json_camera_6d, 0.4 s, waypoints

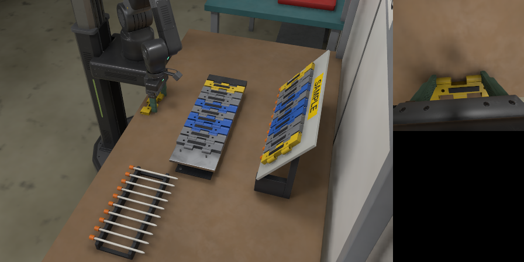R -143 -115 1531, 2 71 71, -30 68 -67, 88. Base. Camera 1009, -1 -71 -70
{"arm": {"position": [-0.143, -0.115, 1.531], "rotation": [0.953, 0.203, -0.226, -0.303, 0.676, -0.672], "gripper": 0.088}, "base": [0.000, 0.000, 0.000]}

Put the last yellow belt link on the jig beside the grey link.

{"arm": {"position": [-0.135, -0.133, 1.482], "rotation": [0.942, 0.226, -0.249, -0.336, 0.663, -0.669], "gripper": 0.076}, "base": [0.000, 0.000, 0.000]}
